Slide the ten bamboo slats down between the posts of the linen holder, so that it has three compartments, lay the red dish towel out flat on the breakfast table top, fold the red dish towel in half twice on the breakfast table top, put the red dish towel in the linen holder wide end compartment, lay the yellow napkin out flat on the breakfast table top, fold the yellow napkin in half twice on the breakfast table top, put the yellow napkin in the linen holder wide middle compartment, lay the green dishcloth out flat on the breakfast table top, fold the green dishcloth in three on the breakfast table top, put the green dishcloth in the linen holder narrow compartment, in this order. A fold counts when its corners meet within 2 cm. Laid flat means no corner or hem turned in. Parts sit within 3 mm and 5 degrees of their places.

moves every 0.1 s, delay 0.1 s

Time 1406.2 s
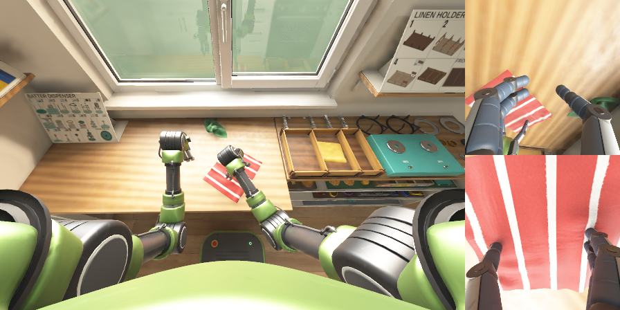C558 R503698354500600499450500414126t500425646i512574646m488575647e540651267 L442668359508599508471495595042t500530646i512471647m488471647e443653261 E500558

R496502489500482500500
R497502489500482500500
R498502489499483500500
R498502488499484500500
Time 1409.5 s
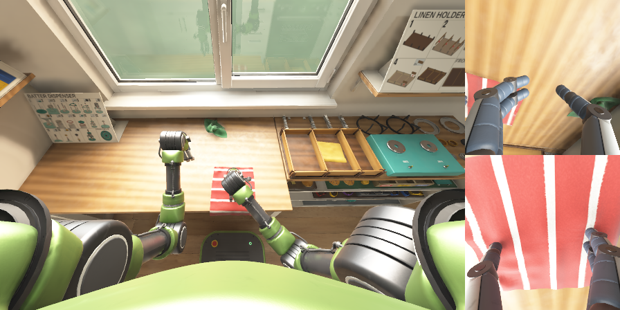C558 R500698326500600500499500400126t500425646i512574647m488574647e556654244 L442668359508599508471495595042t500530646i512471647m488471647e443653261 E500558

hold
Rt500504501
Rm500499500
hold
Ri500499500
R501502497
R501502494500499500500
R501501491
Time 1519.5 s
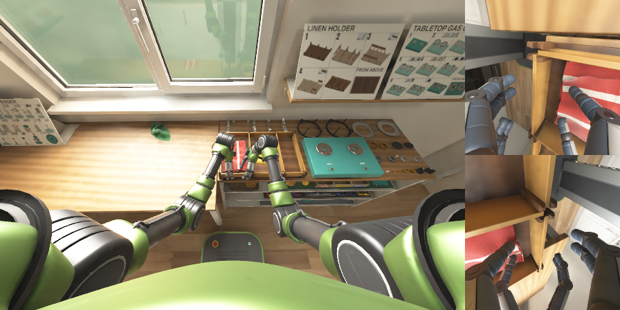C558 R514698347459576450516452414089t500446645i512553647m488553647e550650274 L495701348508587451500549587085t500551646i512449647m488450647e458646280 E500558

R492498499
R490499499
R490499499 Lt500501500
R490500500
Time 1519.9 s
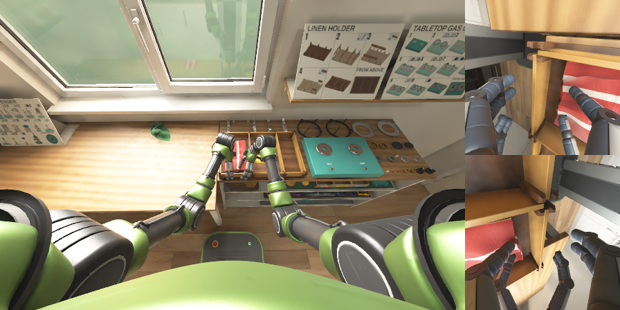C558 R511697347459576450516452414089t500446645i512553647m488553647e549650274 L495701348508587451500550587085t500552645i512449647m488450647e458646280 E500558

R492500500
hold
R497500499 Lt500501501
hold
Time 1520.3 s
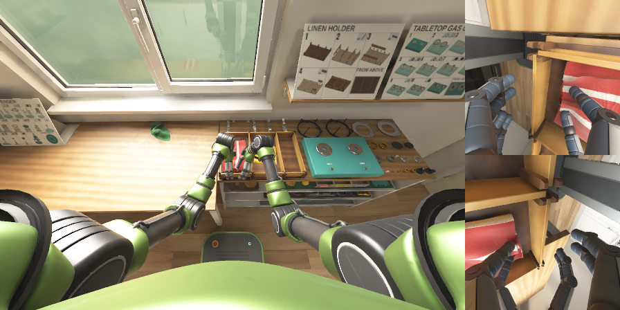C558 R509697347459576450516452414089t500446645i512553647m488553647e549650274 L495701348508587450500550587085t500552645i512449647m488450647e458646280 E500558

hold
R500499499
hold
R500500499
R501503499
R501506499
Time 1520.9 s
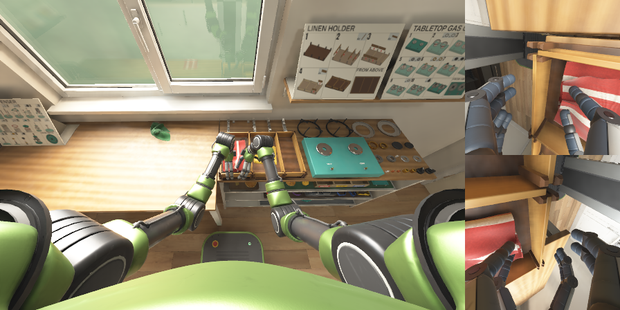C558 R508698347459576450516452414089t500446645i512553647m488553647e549650274 L495701348508587451500549587085t500552646i512449647m488450647e458646280 E500558

R501509499
R501510499 Lt500501499
R501508499
R501506499t500499500
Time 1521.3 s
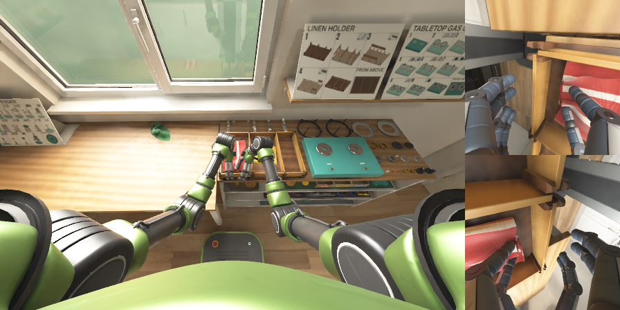C558 R509700347459576450516452414089t500446645i512553647m488553647e549650274 L495701348508587451500550587085t500552645i512449647m488450647e458646280 E500558

hold
R500502499
hold
L499500500
Rt500498500 L498500499
L496500499t500501501
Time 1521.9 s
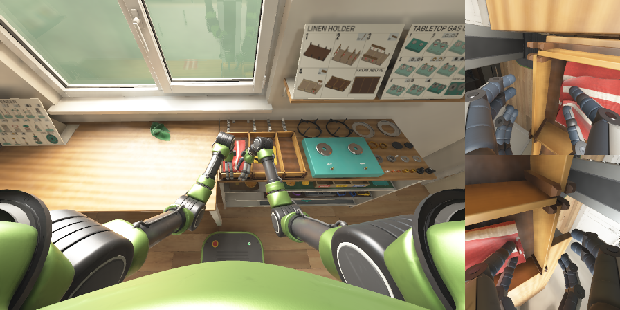C558 R509701347459577451517453413089t500447645i512553647m488553647e549650274 L495701348508587451501550587085t500552645i512449647m488450647e458646280 E500558

L495500498
Rt500497500 L494500498
L493500498
L491500499
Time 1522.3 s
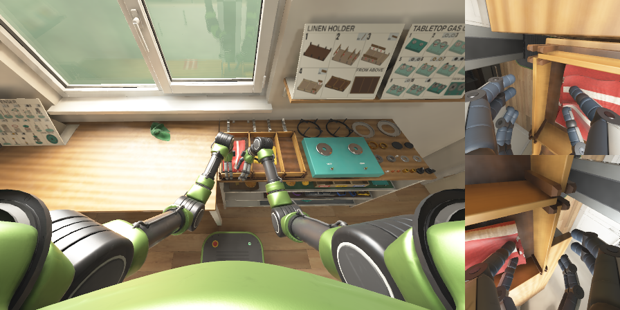C558 R509701347459577451517453413089t500447646i512553647m488553647e549650274 L494701348508587451501549587085t500552646i512449647m488450647e457647280 E500558

Rt500497500 L490500500
Rt500496500 L490500500
L492499500
L494499499t500500499
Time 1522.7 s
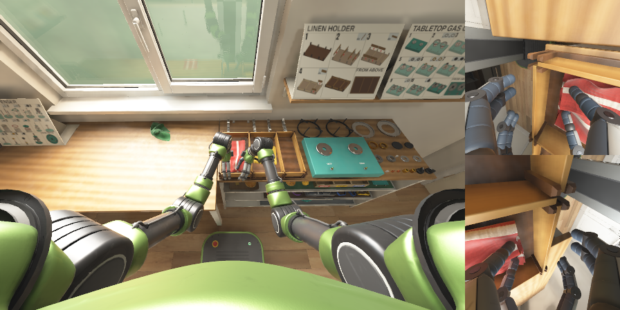C558 R509701347459577451517453413089t500447646i512553647m488553647e549650274 L491701348508587451501549587085t500552646i512449647m488450647e456647279 E500558

hold
Rt500496499
hold
Rt500495499
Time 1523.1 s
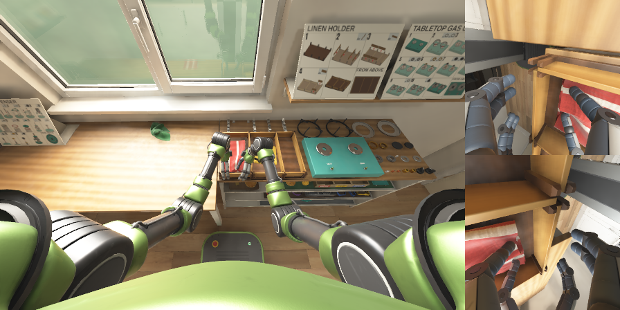C558 R509701347459577451517453413089t500447645i512553647m488553647e549650274 L490701348508586450501550587085t500551645i512449647m488450647e456647279 E500558

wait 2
R500500499 Lt500501501
R500498499
R500494499
R501491499
R501488498
R501486499t500500501
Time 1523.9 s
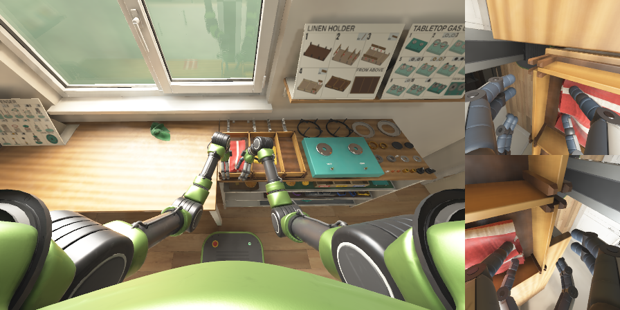C558 R509700347459577450516453414093t500443645i512553647m488553647e549650274 L490700348508586450501550587085t500552646i512449647m488450647e456647279 E500558

R501486499t500503501
R501486499 Lt500500499
R504485500503501498500 L499498499
R507484501506502495500 L500495499
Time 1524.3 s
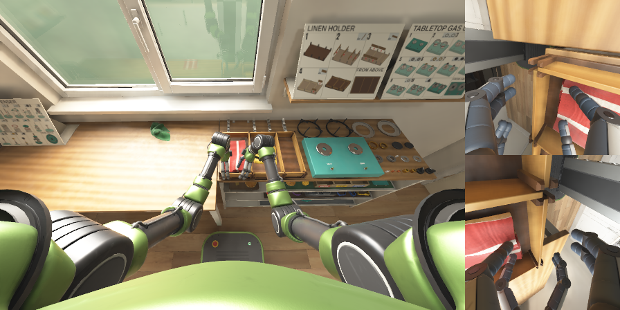C558 R510696347459577450516452414091t500444646i512553647m488553647e549650274 L490700348508586450501550587085t500552646i512449647m488450647e456647279 E500558

R511482503509503492500 L500490499
R513482505510503491500 L501485499
R513484507511503491500 L502482499
R512489509511503491500 L502482500502500500500
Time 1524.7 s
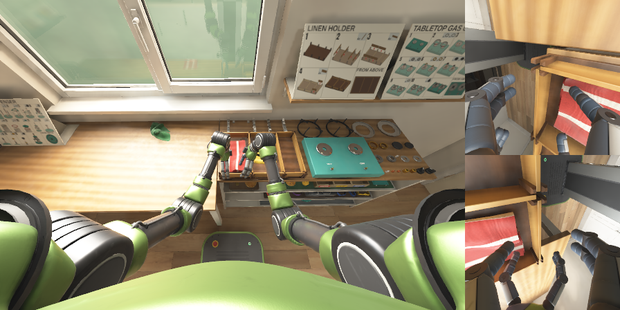C558 R513691348463583458511459410091t500445646i512553647m488553647e549651271 L490698348508586450501550587085t500552645i512449647m488450647e456647279 E500558

R510493511511502491500 L503484502507500500500
R508497512510501492500 L503485504512501500500
R507498512510501493500 L505486507515501499500
R506499512511501493500 L506487510517501499500
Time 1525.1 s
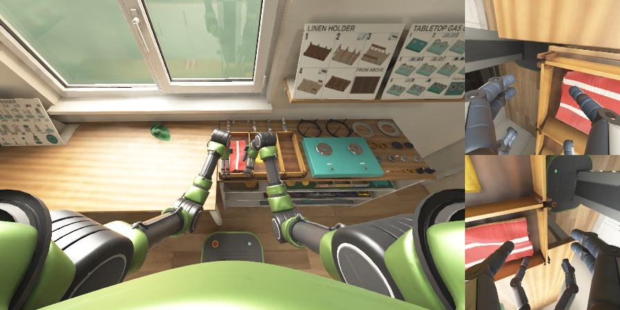C558 R516688352470590469505469405091t500445646i512553647m488553647e549651269 L490693349508589455501545589085t500552645i512449647m488450647e456648277 E500558

R505500512511501493500 L509488515517500499500
R503501513511501493500 L510489517517500499500
R502501512509501494500 L510492517515500499500
R500500509507501496500 L508494514512500500500
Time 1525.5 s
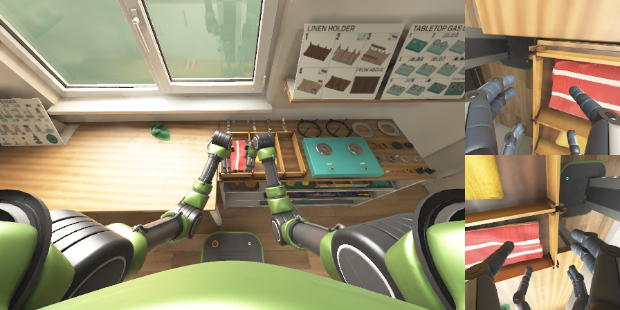C558 R518689356477595479502479402091t500445646i512553647m488553647e549651268 L493690353508596472502528596085t500552645i512449647m488450647e455649274 E500558

R500500505 L504497509508500500500
R500499502503500499500
hold
hold
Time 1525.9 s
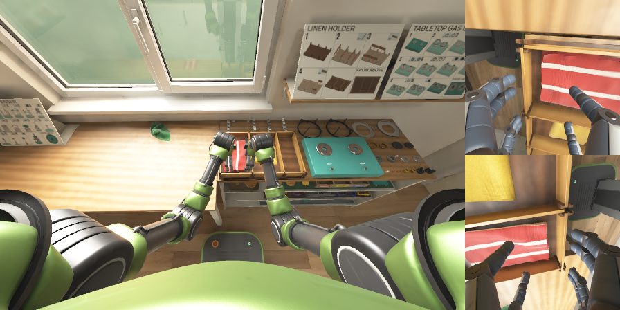C558 R518689359480597485501485401091t500445646i512553647m488553647e548652268 L495688357508598482502517598085t500552645i512449647m488450647e456649273 E500558

hold
R499499496498500501500 L498500497498500500500
R499498493497499503500 L495501494495500501500
R498497489494499506500 L493503490492500502500
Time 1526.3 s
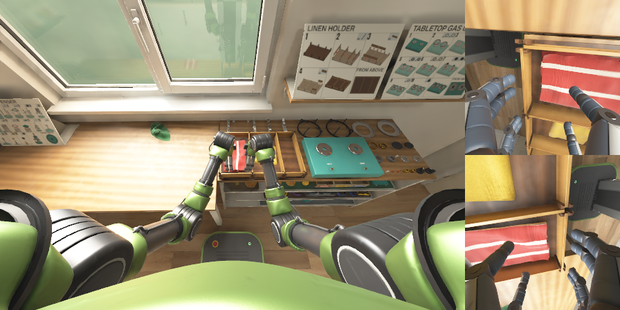C558 R518689359480597485501485401091t500445646i512553647m488553647e549652267 L495688357509598482502518598085t500552645i512449647m488450647e456649272 E500558

R497496487492499509500 L491505488489500503500
R495497486490499510500 L491506486487500503500
R494497487489498511500 L492506486486500503500
R493499490489497511500 L493506486487499504500
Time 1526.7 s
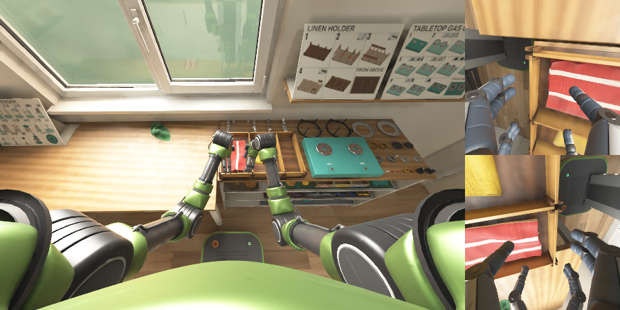C558 R517688355472593477504477403091t500445646i512553647m488553647e549652268 L492690353506595471501529596085t500552645i512449647m488450647e456649274 E500558

R491501493488497512500 L494507487488499504500
R489503496487497513500 L494508487490499504500
R487504498486496514500 L494510487490499504500
R485506499486496514500 L495511488491499505500
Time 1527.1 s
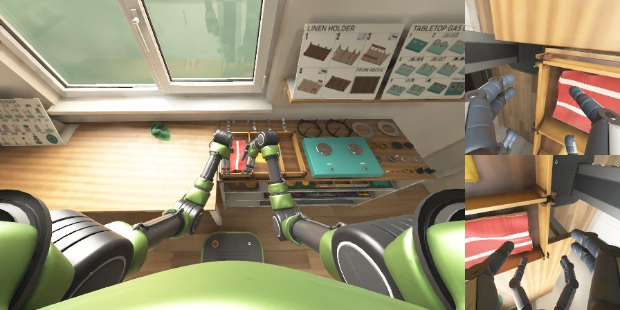C558 R514688353461585464511465407091t500445646i512553647m488553647e550651271 L490692349502591459499541591085t500552645i512449647m488450647e456648277 E500558

R484509499486496513500 L496512489491499505500
R481512498490497512500 L496512491494499504500
R478514496495498512500 L496511492497500504500
R478517494498499511500 L496511493499500503500
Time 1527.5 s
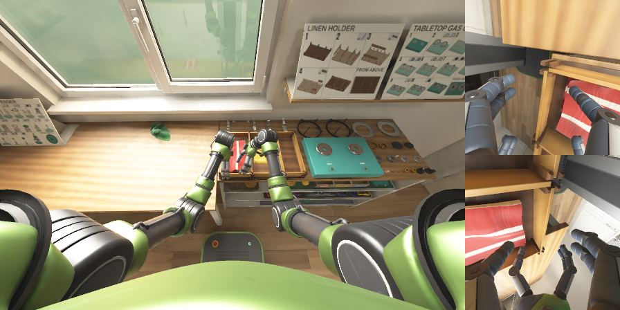C558 R509691352453574452519455413091t500445646i512553647m488553647e550648278 L489696346499587451496549587085t500552645i512449647m488450647e457647278 E500558

R479518494500500509500 L496510493500500503500
R483518494500500507500 L496509494
R486517495 L496508494
R490516496 L497508495
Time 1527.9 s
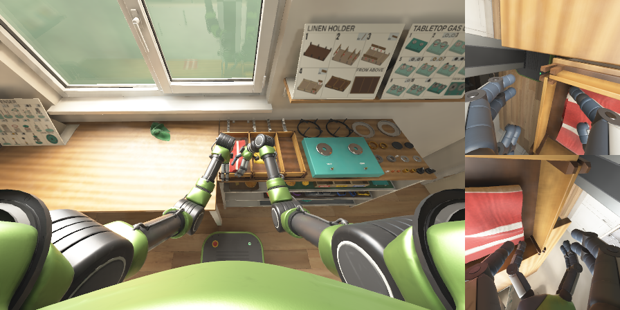C558 R502697351445567450525456414091t500445646i512553647m488553647e549649278 L487699344496587450494549587085t500552645i512449647m488450647e457648277 E500558

R492515496 L497507495
R495512496501501501500 L498505496
R497509496 L498503497
L499503497t500500501
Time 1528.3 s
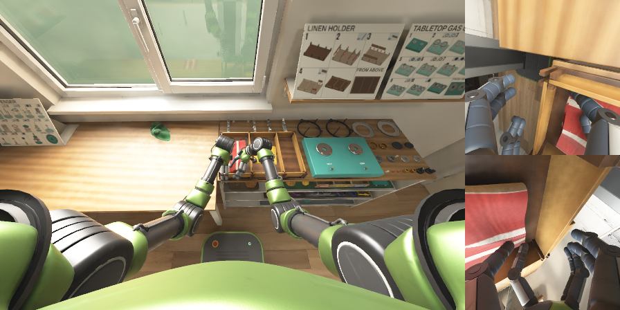C558 R500701349444566450526457414091t500445646i512553647m488553647e549649277 L487701343496587451494549587084t500551645i512449647m488450647e456648276 E500558

R499502499500500500500 Lt500501501
R500501499
hold
Rt500500499
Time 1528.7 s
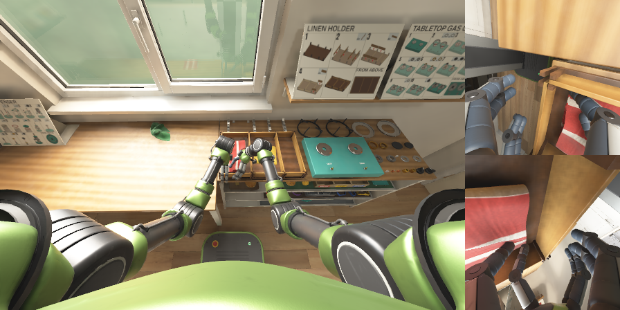C558 R499702350444566451526457413090t500446646i512553647m488553647e549649277 L486702343496587452494548587084t500550646i512449647m488450647e456648275 E500558

Lt500502500
R499501498
R498501498 L499502498
R497500497499500498500 Lt500503500
R495500496499500497500
R494500495499500496500 L500502499
